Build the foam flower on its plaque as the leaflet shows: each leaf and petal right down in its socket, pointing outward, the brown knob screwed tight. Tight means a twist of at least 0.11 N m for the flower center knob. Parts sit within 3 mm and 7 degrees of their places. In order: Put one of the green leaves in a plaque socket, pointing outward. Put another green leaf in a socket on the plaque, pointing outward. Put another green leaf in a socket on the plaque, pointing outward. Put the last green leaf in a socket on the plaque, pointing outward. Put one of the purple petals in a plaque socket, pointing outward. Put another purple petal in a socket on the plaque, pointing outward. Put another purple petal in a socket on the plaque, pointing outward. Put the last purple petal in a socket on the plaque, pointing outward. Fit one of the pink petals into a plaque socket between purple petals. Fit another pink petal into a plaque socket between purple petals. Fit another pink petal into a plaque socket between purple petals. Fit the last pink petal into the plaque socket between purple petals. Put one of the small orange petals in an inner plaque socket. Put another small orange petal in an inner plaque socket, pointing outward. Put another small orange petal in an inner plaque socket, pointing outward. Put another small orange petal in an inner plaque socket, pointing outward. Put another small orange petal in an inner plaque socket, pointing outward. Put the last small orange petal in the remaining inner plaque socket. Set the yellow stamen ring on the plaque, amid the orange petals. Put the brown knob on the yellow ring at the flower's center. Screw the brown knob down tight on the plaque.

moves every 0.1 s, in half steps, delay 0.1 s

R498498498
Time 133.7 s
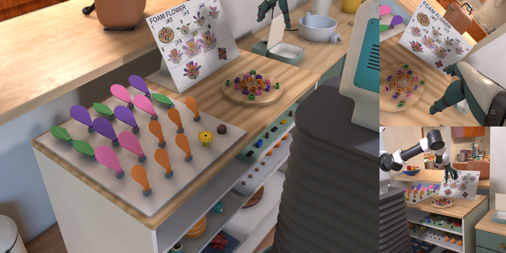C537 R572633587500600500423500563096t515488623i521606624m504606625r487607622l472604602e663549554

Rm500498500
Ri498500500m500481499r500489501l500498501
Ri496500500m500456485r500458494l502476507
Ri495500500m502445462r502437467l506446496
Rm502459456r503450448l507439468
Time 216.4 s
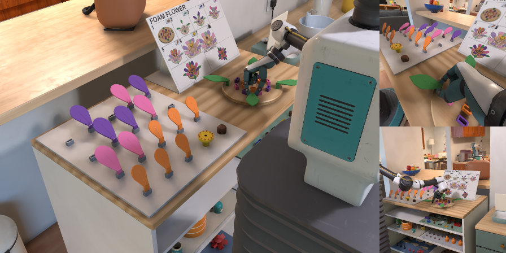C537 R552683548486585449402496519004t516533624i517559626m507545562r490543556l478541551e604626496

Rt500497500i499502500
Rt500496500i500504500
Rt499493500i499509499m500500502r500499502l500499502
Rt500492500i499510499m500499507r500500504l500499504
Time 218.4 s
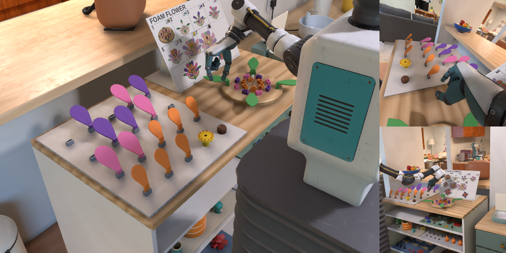C537 R517663540496592462405485472016t515526624i515569625m507543574r490540566l479539559e576624496

R393488441521472510500
R393492441523472510500
R393494439525474510500
R395496437527476510500
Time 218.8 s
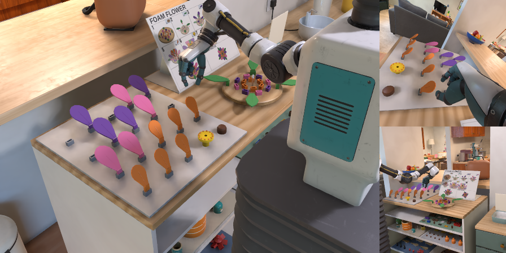C537 R495661529496597475414484452016t515526624i515569625m507543574r490540566l479539559e559624489

R395496435529478512500
R395502433531478513500
R397508433531480515500
R399514433531480515500
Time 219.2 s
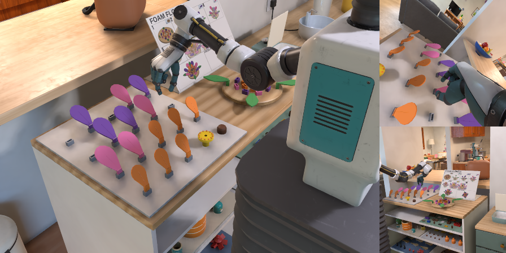C537 R473662517491599493424489436016t515526624i515569625m507543574r490540566l479539559e544624479

R411522440531482513500
R424530450529484510500
R445540461523488510500
R466546473515492507500
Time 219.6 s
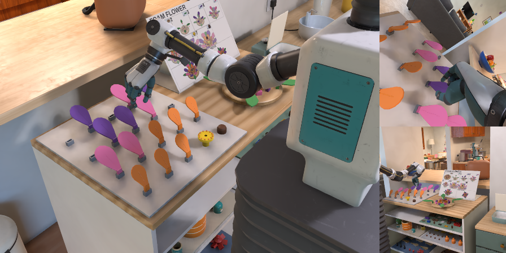C537 R455667506483598511434497425016t515526624i515569625m507543574r490540566l479539559e534622467

R485546485
R497538494504500502500
R500524498
R502510496
